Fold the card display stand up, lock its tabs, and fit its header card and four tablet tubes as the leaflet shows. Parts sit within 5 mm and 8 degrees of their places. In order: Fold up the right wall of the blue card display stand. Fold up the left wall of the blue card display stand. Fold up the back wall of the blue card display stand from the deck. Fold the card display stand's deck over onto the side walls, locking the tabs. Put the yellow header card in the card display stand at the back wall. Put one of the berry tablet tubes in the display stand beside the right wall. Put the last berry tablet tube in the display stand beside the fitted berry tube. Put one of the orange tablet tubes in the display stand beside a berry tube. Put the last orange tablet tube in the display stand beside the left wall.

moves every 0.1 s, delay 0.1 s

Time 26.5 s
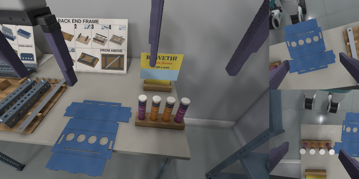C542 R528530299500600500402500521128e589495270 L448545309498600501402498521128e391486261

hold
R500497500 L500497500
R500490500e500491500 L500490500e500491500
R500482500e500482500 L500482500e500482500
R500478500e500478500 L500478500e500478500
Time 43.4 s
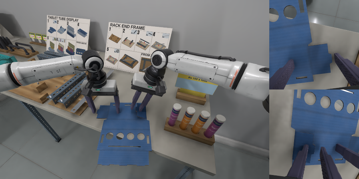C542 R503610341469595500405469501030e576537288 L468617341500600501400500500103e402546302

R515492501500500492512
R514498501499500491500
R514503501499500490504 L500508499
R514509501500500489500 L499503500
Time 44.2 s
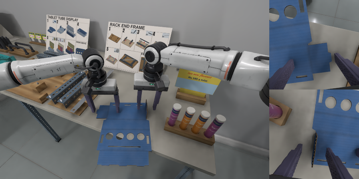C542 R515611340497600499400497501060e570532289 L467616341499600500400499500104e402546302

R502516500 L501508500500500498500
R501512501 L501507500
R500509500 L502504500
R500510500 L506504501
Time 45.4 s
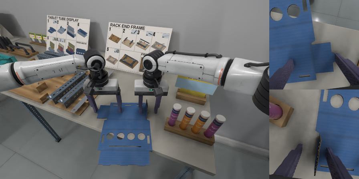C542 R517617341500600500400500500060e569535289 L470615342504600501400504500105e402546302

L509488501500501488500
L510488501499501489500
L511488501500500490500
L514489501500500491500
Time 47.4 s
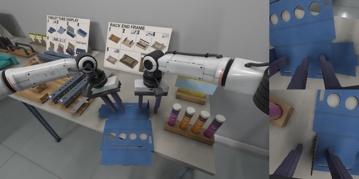C542 R517617341500600500400500500060e569535289 L484615341532595501405532500030e399551299

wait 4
L500502502
hold
hold
L498500502500500502513
L495499502500500505540
L492496501500500510540
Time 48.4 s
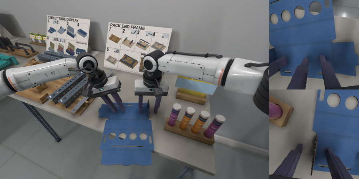C542 R517617341500600500400500500060e569535289 L483614342530595501405530500030e400550300

L489494500500500513540
L482496500500499515540
L476500500500499514540e506489505
L477506501500500510534e500493501
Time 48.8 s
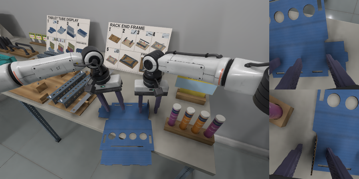C542 R517617341499600500400499500060e569535289 L478612341514599501401514500070e403547303

L481510501499500506500
L489511501
L495509501
L499508501
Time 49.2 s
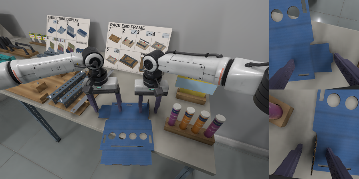C542 R517617341500600500400500500060e569535289 L470615341503600500400503499104e403546302

L501507501
L507505500
L513505500
L516504500500501498500
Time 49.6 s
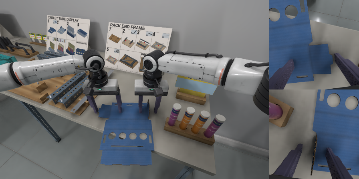C542 R517617341500600500400500501060e569535289 L470617341502600500400502499105e404546303

L513504500
L511501500
L511499500
L512494501500501494500
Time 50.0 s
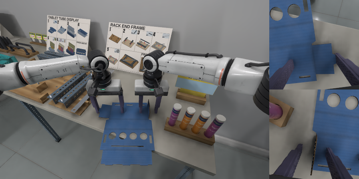C542 R518617341500600500400500501060e569535289 L472617342501600500400501499105e406546304

L511490501500501491500
L510489500500500489500
L510490500500500488500
L510490500500501488500
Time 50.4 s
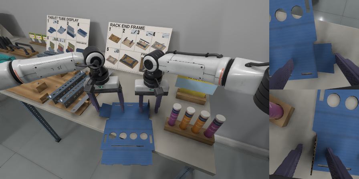C542 R518617341500600500400500501059e569534289 L473613342508600501400508499105e403546302

L511490500500501490500
L514491500499500491500
L514491501499500493480
L511489501500500495500
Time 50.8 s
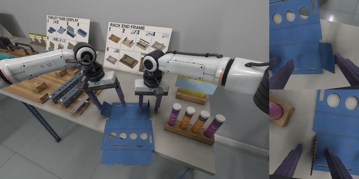C542 R517617341500600500400500501060e569534289 L476609341520598501402520499104e399546300

L509488501500500496460
L508493500500500496460
L508500500500500497460
L509506501500500497477
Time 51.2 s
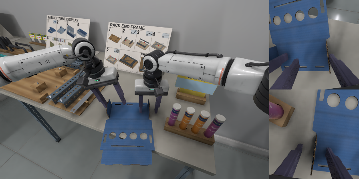C542 R517617341500600500400500501060e569534289 L480604341526597501403526500065e399545300

L509510501500500497483
L507514501500500498500
L506515500499500498500
L505514500499500498500
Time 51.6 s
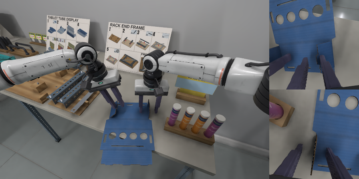C542 R517617341500600500400500501060e569534289 L484608341529596501404529500030e400547300

L505512500500500497500
L503512501
L502511501
hold
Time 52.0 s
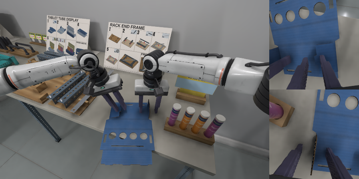C542 R517617341500600500400500501060e569534289 L486613341533594501406533500030e400550300

L500504501
hold
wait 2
L499498502500500501500
L497491502500500502504
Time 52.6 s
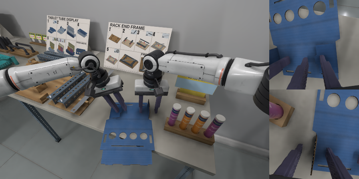C542 R517617341500600500400500501060e569534289 L486614341532595501405532500030e400550300

L493486502500500504500
L489485502500500506514
L486488502500500508500
R497508498 L485492502500500509518
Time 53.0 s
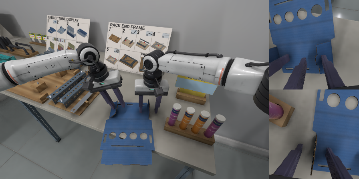C542 R517617341500600500400500501060e569534289 L482607342525597501403525500044e401547301

R497501498 L485498502500500509500
R497491497499500500500 L486500500499500508500
R498473495500500502500 L488493492499500505500
R499458492501500504494e516473495 L492484484500499502492e491489494
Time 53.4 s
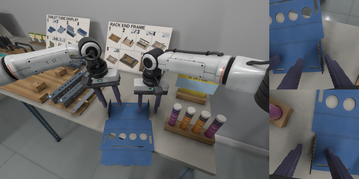C542 R517613339499600499400499501060e569534289 L476606341513599500401513500056e403544302

R497463485500504505500 L495485479497495498500
R495477480499510506486 L498490479493491495482
R495490478499514506500 L501496480490489494500
R495496476499517506491 L502499481489488493490
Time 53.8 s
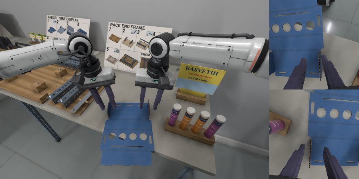C542 R515600333491600501401491511046e578525286 L475600332517598495402517489038e397542299

R494500475499517506500 L503500482489487493500
R493501475499517506492 L502500483489487493491
R494502475498518506500 L503499483490487493500
R494503476498518506492e516494492 L503499483490487493490
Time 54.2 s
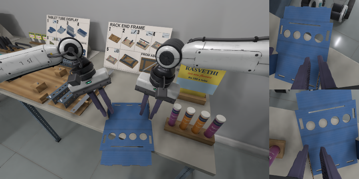C542 R512600322483598503408483536029e588523283 L476600324530594484408523467019e392544295

R494503476499517506500 L503499483489488493500
R494503475499517506493 L503499484489488493491
R494503476499517506500 L504501485490487493500
R493503476499517506496 L505502487490487493500
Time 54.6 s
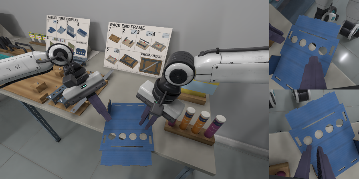C542 R510601311476597508423476559014e594520280 L477600317543587477420526447000e387545289

R491505475499518506500 L507504491490487493500
R490507475499518506500 L509507495489487493500
R488509475498517506500 L510509498489487493500
R487510475498517506500e494497502 L511510501490487493500
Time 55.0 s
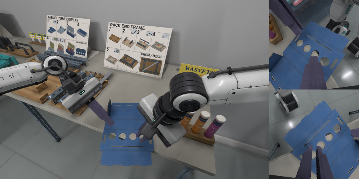C542 R505604299469594514447470579010e598519278 L481602314559577474437523426000e382548283

R486511475499518505500e490501506 L512510501490487493500
R485512475499516505500e497532509 L512510501490488494500
R486510480499511505500e505572508 L510508501493491495500e500504499
R493507489500509503500e506590500 L507505500496494497500
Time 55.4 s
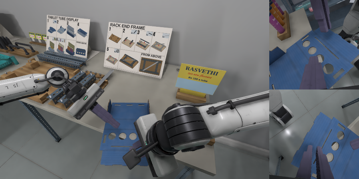C542 R500608290466592520466469589010e596524280 L486606314569568475452517414000e382551282

R497505493500508502500e500583492 L504503500497495497500
R496505493500507502500e494570488 L504504500496495497500
R495506492500506502500e489560486 L504504501496495498500
R494507490500507502500e483560482 L505505500496495498500
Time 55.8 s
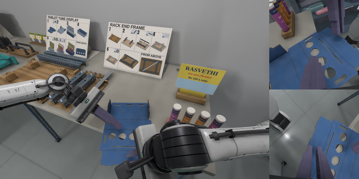C542 R497611286465591524479468592010e595565276 L488608314574563477461514409000e381552281

R491508486500510503500e473570472 L507506500496494497500
R490509483500513504500e466572462 L508508501495493496500
R492513486500512503500e474552465 L509510502496495497500
R494518493500508502500e487530474 L509514502
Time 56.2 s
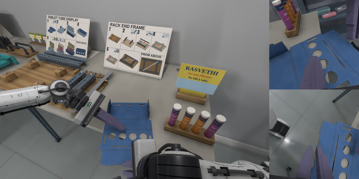C542 R494614280465589528494468595010e586588266 L491611315579558480469509405000e381554280

R496518499500504501500e496519479 L506514502
R499515502e498515481 L500512500
R500509503e500509488 L498510498
L498513497
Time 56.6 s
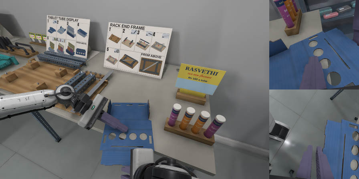C542 R493621280465589530500468595010e582599256 L493615316580557480470510405000e383556282

L497514497
L497514497499500502500
hold
hold
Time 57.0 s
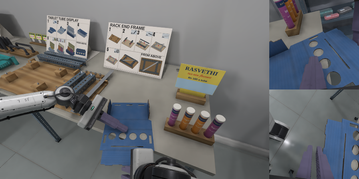C542 R493621280465589530500468595010e582599255 L493615316581555481470510405000e383557282

R499496502
R499492504
R499489505501500500500
R500488506503500500500
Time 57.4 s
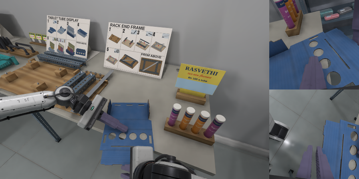C542 R493619281466589530499468595010e581599256 L493615316581555481470511405000e383557281

R500486509505500500500
R500485512505501501500
R500484515502501501500
R500485518498500500500
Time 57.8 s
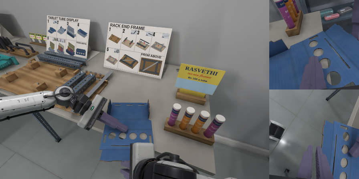C542 R493613283465587534500463593009e580598258 L493615316581555481471511405000e383557282

R500488521495500500500
R500491523494501500500
R500495523493501500500e497490512
R501497522492500500500
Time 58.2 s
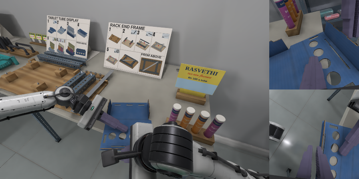C542 R493608290465590527500471596010e576594263 L493615316581555481471511405000e383557282

R501500522492500500500
R501503521492500500500
R502507520493501500500
R502510518494501500500
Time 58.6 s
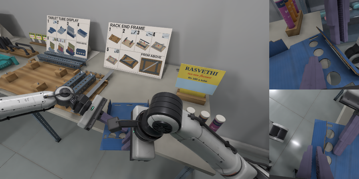C542 R493609299465593514499485599010e574591268 L493615316581555481471511405000e383557281

R502511514494501500500
R501512511495500500500
R500513509497500500500
R500513507
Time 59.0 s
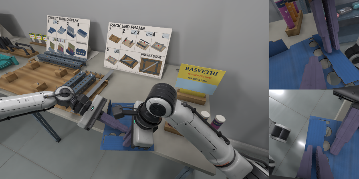C542 R493613303465594507499493600010e573590268 L493615316581555481471511405000e383557282

hold
R501505502
hold
hold
R500497499501501499500
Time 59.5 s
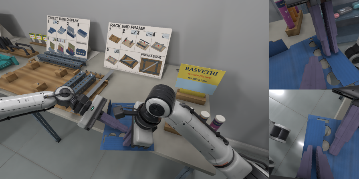C542 R493615304465593507499493600010e573591268 L493615316581555481471511405000e383557282

R499489496503501499500
R499484489507500500500
R499485484509500500500 L498513497
R500491480509500500500 L498508498
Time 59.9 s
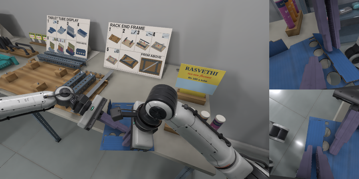C542 R493610301465593513500487599010e574591268 L493615316581555481470510405000e383557281

R500496479509500500500 L497501501
R500500481508500500500e507505493 L497492505500501503500
R499505484507500500500e508505493 L499484514
R500515492508500500500 L501485529
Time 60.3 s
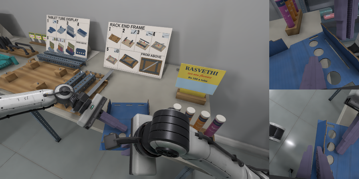C542 R493607292465590526500473596010e576593264 L492613316580557480470509405000e383556282

R500524499508500500500 L500493542
R500527503507500500500 L500498549
R500524505507500500500e510510482 L502500551
R500519506e504510484 L502502549
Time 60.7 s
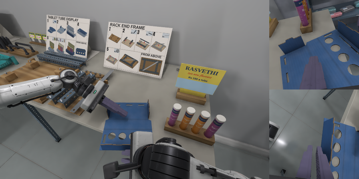C542 R493616291465586536501461592010e581597258 L492609333579558480469509405000e390557289

R500513506e500508488 L502504544
R501506505e500504494 L501511530
Re500501498 L500516515
L498516505
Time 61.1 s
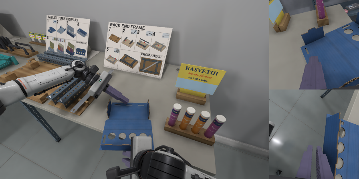C542 R493622293465585539501458591010e582600253 L493611351579557479469509405000e403560299

L498513500
L498513498
R500501500 L498518496
L498519496
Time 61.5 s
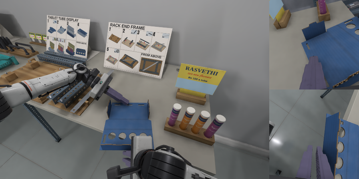C542 R493622293465585539501458591010e582600253 L492615353580556480469510405000e405562299

hold
hold
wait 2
R499501502
hold
